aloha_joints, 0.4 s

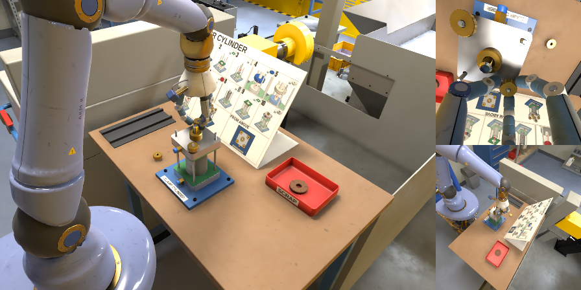R joints -6 14 8 103 -2 63 -54, 471 92 164, 0 0 -100, 36 93 0, 26, tips 0 -21 147, 18 10 146, -18 12 147. Torso joints 503. Base. Camera 1 -407 646, 57 52 -64, 69 -72 3
[-0.103, 0.246, 0.140, 1.803, -0.041, 1.096, -0.943, 0.18, 0.000, -0.021, 0.147, 0.018, 0.010, 0.146, -0.018, 0.012, 0.147, 0.503, 0.000, 0.000, 0.000]

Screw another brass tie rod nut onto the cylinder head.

[-0.102, 0.246, 0.140, 1.803, -0.041, 1.096, -0.943, 0.25, 0.000, -0.026, 0.147, 0.022, 0.012, 0.146, -0.022, 0.013, 0.147, 0.503, 0.000, 0.000, 0.000]
